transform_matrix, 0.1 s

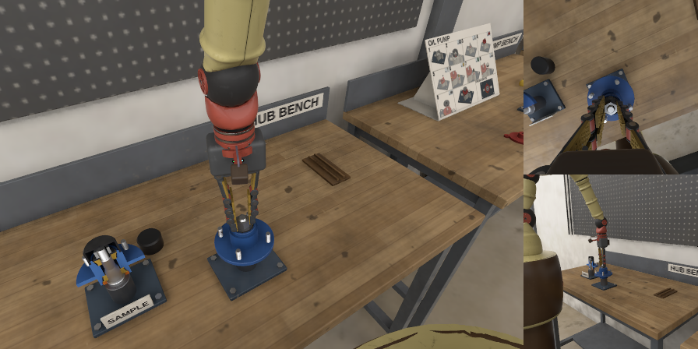R 508 66 158, 1 0 -100, -13 -99 0, 23. Base. Camera 86 150 595, 75 -23 -62, -31 -95 -2
matrix: 0.991 -0.132 0.007 0.508 -0.132 -0.991 -0.003 0.066 0.008 0.002 -1.000 0.158; gripper: 0.023
base: 0.000 0.000 0.000

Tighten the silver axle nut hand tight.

matrix: 0.826 -0.564 -0.003 0.503 -0.564 -0.826 0.000 0.065 -0.003 0.002 -1.000 0.157; gripper: 0.011
